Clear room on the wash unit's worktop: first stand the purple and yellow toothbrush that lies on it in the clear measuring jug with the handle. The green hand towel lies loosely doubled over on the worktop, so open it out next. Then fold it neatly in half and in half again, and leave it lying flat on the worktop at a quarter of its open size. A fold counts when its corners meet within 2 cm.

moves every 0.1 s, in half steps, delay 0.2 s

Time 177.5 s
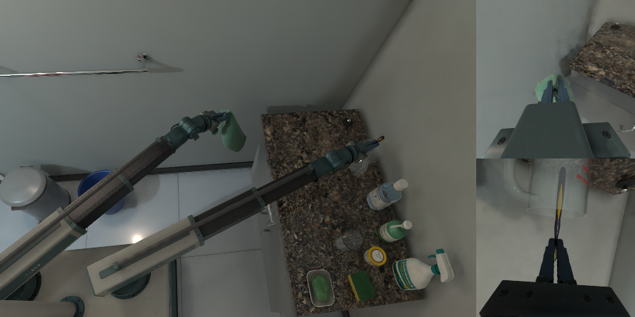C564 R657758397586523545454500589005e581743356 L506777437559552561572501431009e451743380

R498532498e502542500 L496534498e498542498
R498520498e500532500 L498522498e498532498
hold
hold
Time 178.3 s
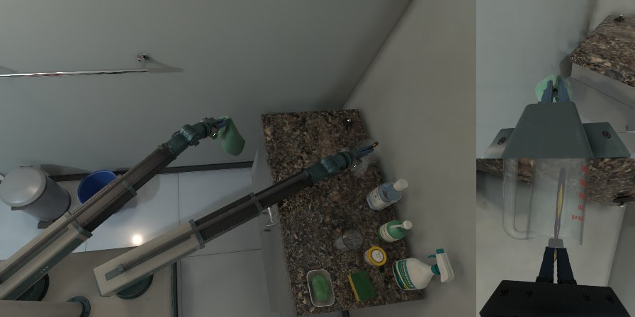C564 R657769397587521545454500589005e581755356 L506787437560551562572501431009e451755380

hold
hold
R498494498500500500525
hold
hold
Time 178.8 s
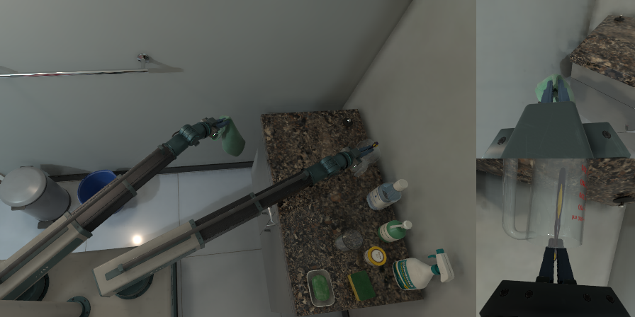C564 R657769397587521545454500589005e581755356 L506787437560551562572501431009e451755380

hold
hold
hold
hold
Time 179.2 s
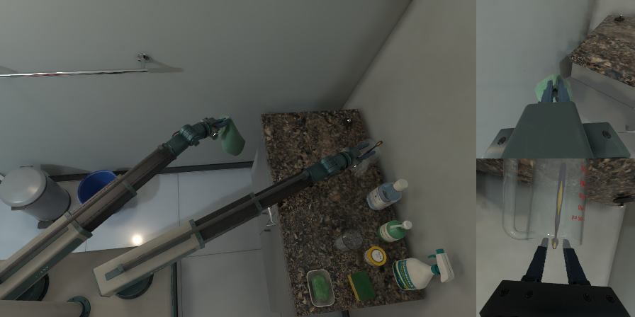C564 R657769397587521545454500589030e581755356 L506787437559551562572501431009e451755380

hold
hold
hold
hold
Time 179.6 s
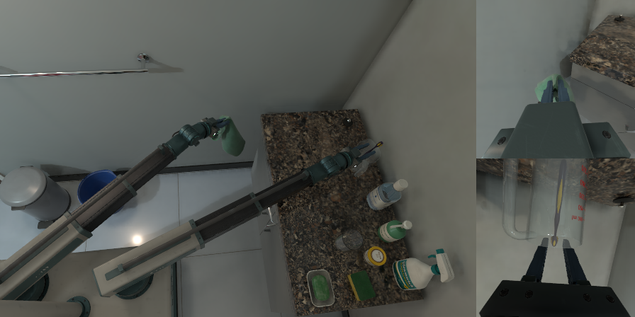C564 R657769397587521545454500589030e581755356 L506787437560551562572501431009e451755380

hold
R486492493502500500505
R477492488
R469492484
R465494479500500498508
R464494477
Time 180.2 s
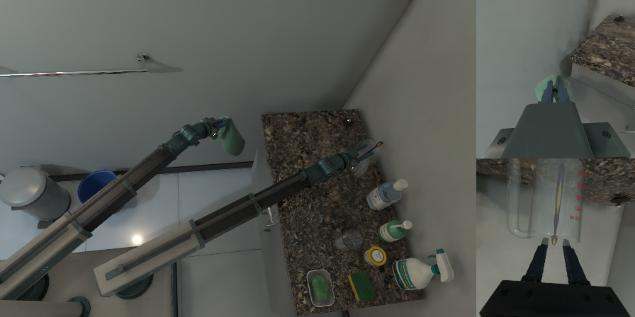C564 R654769395587521545454499589032e578755355 L506787437559551562572501431009e451755380

R462494477500500500503
R462494477
R462496477500500500503
R463496479
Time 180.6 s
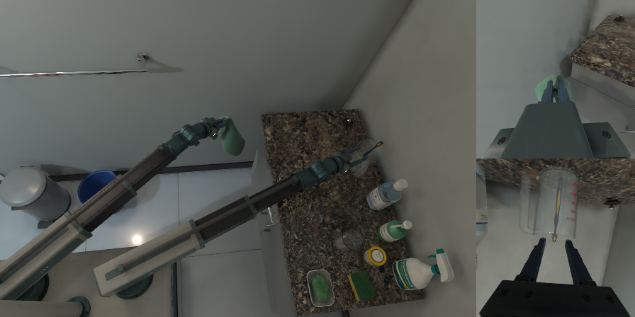C564 R646768391587521545454500589041e571755351 L506787437559551562572501431009e451755380

R465494481
R469494484
R475496486
R485496491
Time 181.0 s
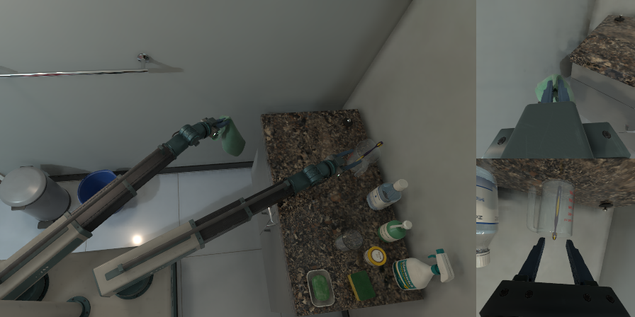C564 R638768387587521545454500589044e563755347 L506787437559551562572501431009e451755380

R494494496500500500504
hold
hold
hold
R498494498500500500504
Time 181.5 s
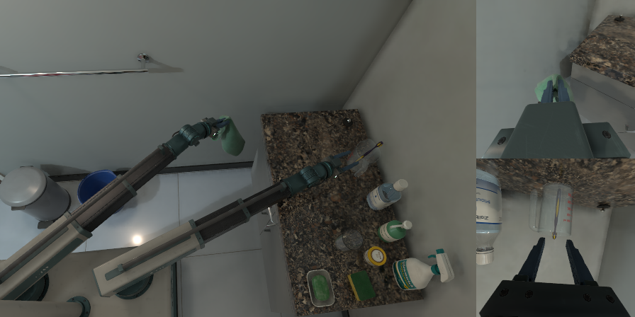C564 R636769385587521545454500589044e560755345 L506787437559551562572501431009e451755380

hold
hold
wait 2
R498492500500500500503 L498494498
R498486500e502492500 L498486498e500492500
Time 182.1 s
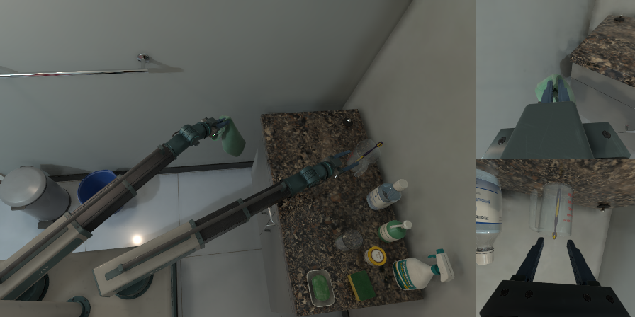C564 R636769385587521545454500589048e560755345 L506787437559551562572501431009e451755380

R498476498500500500494e502482500 L498476498e500482500
R498464498e502472500 L496466498e502472500
R498456498e502464500 L496458500e500464500
R498448498500500500504e502458500 L498448500e500458500
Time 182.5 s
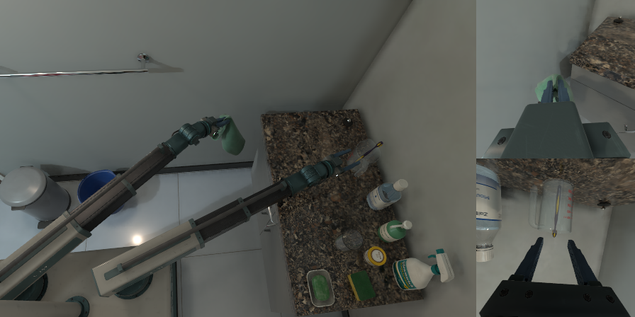C564 R636766386587521545454500589051e560753345 L506784437560551562572501431009e451753380

R498442498e500456498 L498442498e500456498
R498438498e500456498 L498438498e498456496
R498442498e500458500 L498444498e500458498
R498444498e502456500 L498446498e502456500
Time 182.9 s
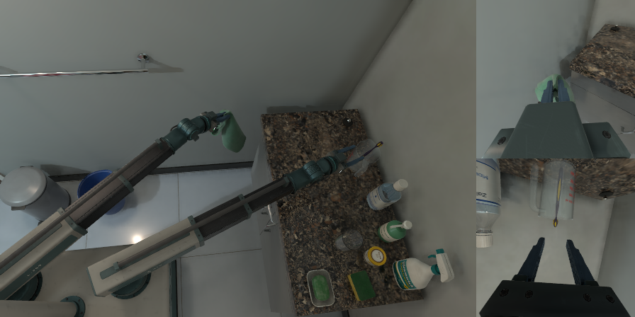C564 R636756386587520545454500589045e559743345 L506774437560550563572501431009e451743380

R498446498e502456500 L498446498e502456500
R498444498e502456500 L498444498e500456498
R498444498e502456500 L498444498e502456500
R498444498e502456500 L498444498e502456500
